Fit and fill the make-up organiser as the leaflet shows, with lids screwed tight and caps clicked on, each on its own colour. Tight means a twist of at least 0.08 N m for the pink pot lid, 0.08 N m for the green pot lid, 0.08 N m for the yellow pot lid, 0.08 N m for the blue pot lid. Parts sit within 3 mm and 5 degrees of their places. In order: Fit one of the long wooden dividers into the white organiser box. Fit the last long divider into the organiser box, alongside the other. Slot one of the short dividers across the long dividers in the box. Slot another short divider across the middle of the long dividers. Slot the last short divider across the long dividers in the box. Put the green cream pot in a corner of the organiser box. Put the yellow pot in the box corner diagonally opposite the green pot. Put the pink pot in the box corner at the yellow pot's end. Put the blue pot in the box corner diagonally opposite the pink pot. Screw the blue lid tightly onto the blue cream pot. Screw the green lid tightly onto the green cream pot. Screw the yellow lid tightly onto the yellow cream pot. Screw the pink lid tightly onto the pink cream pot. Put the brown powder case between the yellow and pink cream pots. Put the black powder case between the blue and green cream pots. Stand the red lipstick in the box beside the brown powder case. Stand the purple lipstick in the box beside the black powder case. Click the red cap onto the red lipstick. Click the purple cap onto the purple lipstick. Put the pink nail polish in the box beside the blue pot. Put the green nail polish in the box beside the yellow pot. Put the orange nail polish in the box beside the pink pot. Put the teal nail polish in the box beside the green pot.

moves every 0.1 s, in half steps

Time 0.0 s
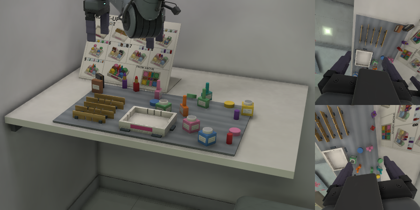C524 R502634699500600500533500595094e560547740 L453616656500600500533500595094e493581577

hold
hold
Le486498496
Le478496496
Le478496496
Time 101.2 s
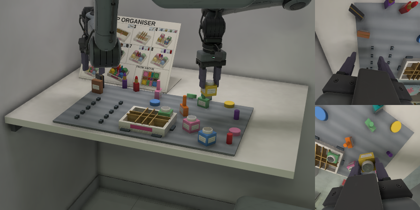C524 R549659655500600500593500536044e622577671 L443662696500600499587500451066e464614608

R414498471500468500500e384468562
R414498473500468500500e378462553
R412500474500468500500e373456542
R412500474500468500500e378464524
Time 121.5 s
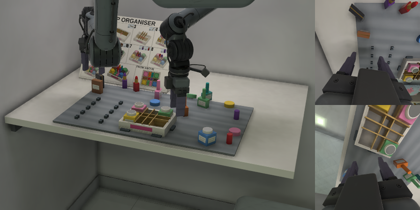C524 R524671625500600501474499597062e570574677 L443662696500600499587500451066e464613608

R562502454499470498500
R560500453499468498500
R561500451498470501500
R562502453498470501500
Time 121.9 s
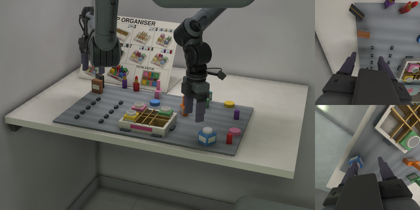C524 R536671616500600500455500589062e572575677 L443662696500600499587500451066e464613608

R560504455500470500500e527532487
R548516462500476500500e542544479
R538532471499482498500e553548474
R521542484500490500500e553542474
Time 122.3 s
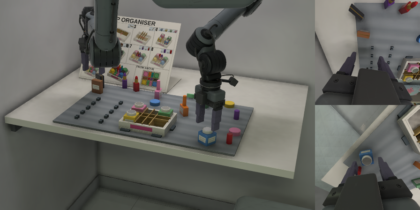C524 R547675608501600500439500579062e580583673 L443662696500600500587500451066e464613608

R507544494e547534475
R500534500500500500500e534524481
R499522502e524514488
hold
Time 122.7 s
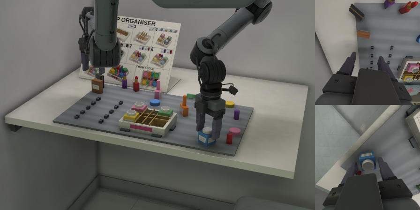C524 R548683607501600500438500578062e588589669 L443662696500600500587500451066e464613608

hold
hold
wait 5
R500502500e509506496
Re516510492
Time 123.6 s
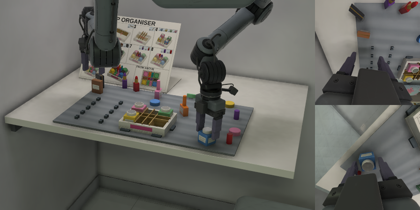C524 R548683607500600500438500579062e589589668 L443662696500600500587500451066e464614608

R500502500e518510489
hold
R500502500e516508490
R501502502
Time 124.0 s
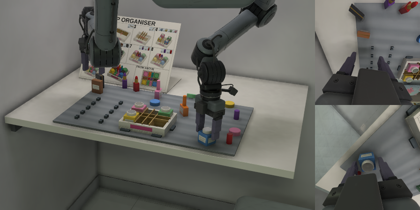C524 R547683607500600500438500579062e593591666 L443662696500600500587500451066e464613608

R500502500e511506493
hold
hold
hold
